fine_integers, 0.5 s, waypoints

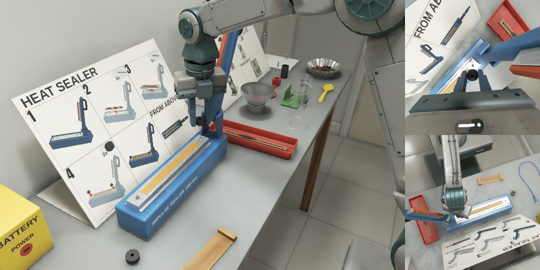R 561 -133 137, 0 0 -100, -67 -74 0, 26. Camera 204 443 544, 43 -71 -55, -85 -52 0
56064,-13309,13736,29311,-11282,-12,2564

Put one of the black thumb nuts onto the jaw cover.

56069,-13450,10862,29313,-11277,-11,1577
